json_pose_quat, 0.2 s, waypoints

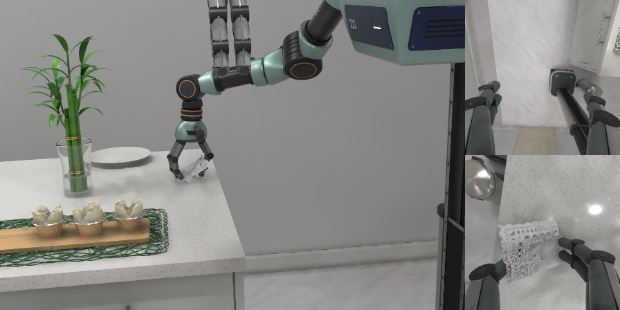R 421 -606 929, 7 3 -100, 94 33 8, 48, tips 0 -32 145, 12 32 146, -12 33 146. L 411 362 1343, 0 0 -100, 0 -100 0, 126, tips 0 75 145, 12 -74 147, -12 -74 147. Camera 485 1097 1415, -10 -96 -25, -99 12 -4
{"right": {"position": [0.421, -0.606, 0.929], "rotation": [0.021, 0.578, 0.815, 0.034], "gripper": 0.048, "thumb": [0.000, -0.032, 0.145], "index": [0.012, 0.032, 0.146], "middle": [-0.012, 0.033, 0.146]}, "left": {"position": [0.411, 0.362, 1.343], "rotation": [0.000, 1.000, 0.000, -0.001], "gripper": 0.126, "thumb": [0.000, 0.075, 0.145], "index": [0.012, -0.074, 0.147], "middle": [-0.012, -0.074, 0.147]}}

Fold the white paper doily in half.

{"right": {"position": [0.420, -0.606, 0.921], "rotation": [-0.007, 0.578, 0.816, -0.008], "gripper": 0.039, "thumb": [0.000, -0.028, 0.145], "index": [0.012, 0.027, 0.146], "middle": [-0.012, 0.027, 0.146]}, "left": {"position": [0.412, 0.361, 1.343]}}
